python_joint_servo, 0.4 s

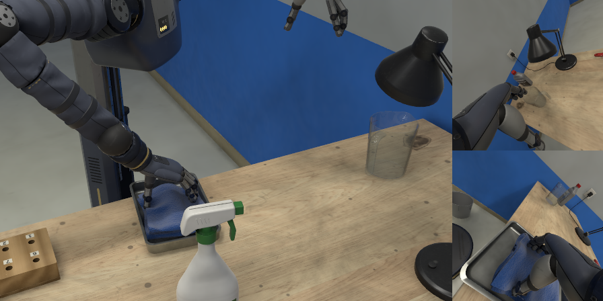R joints 20 105 -79 130 -29 -1 88, 268 -352 932, 1 2 -100, 75 66 2, 88, tips 15 -4 125, 21 98 125, 4 99 125, -13 97 122, -28 97 106. L joints 108 5 -81 87 -110 96 -100, 530 -84 1284, 0 0 -100, -100 0 0, 96, tips 15 12 123, 21 -106 124, 4 -106 125, -13 -107 122, -28 -104 102. Torso joints 810. Camera 710 -1238 1640, -28 82 -51, 95 32 0
right.servo_j([0.354, 1.832, -1.371, 2.265, -0.504, -0.018, 1.530])
right.gripper.move(0.088)
right.move_thumb(0.015, -0.004, 0.125)
right.move_index(0.021, 0.098, 0.125)
right.move_middle(0.004, 0.099, 0.125)
right.move_ring(-0.013, 0.097, 0.122)
right.move_little(-0.028, 0.097, 0.106)
left.servo_j([1.877, 0.080, -1.409, 1.522, -1.917, 1.681, -1.746])
left.gripper.move(0.096)
left.move_thumb(0.015, 0.012, 0.123)
left.move_index(0.021, -0.106, 0.124)
left.move_middle(0.004, -0.106, 0.125)
left.move_ring(-0.013, -0.107, 0.122)
left.move_little(-0.028, -0.104, 0.102)
torso.move(0.810)

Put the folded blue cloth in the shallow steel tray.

right.servo_j([0.339, 1.980, -1.284, 2.356, -0.449, 0.040, 1.554])
right.gripper.move(0.072)
right.move_thumb(0.015, 0.002, 0.125)
right.move_index(0.021, 0.094, 0.126)
right.move_middle(0.004, 0.096, 0.126)
right.move_little(-0.028, 0.097, 0.107)
left.servo_j([1.877, 0.082, -1.409, 1.525, -1.917, 1.681, -1.745])
